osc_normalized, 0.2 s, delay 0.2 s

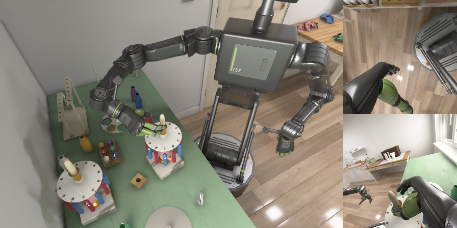R 463 -272 1060, -57 62 -54, 72 69 4, 42, tips 15 18 125, 24 76 126, 6 75 125, -10 40 66, -21 39 59. L 84 267 699, -78 7 -62, -62 -20 76, 96, tips 15 12 123, 21 -106 124, 4 -106 125, -13 -107 122, -28 -104 102. Base. Camera 906 -45 1630, -64 -25 -73, -35 94 -1

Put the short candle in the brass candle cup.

[0.128, -0.033, 0.018, -0.037, -0.007, -0.043, 0.12, 0.000, 0.000, 0.000, 0.000, 0.000, 0.000, 0.000, 0.000, 0.000, 0.000, 0.000, 0.000, 0.000, 0.000, 0.000, 0.000, 0.000, 0.000, 0.000, 0.000, 0.000, -1.00, 0.000, 0.000, 0.000, 0.000, 0.000, 0.000, 0.000, 0.000, 0.000, 0.000, 0.000, 0.000, 0.000, 0.000, 0.000, 0.000, 0.000, 0.000]
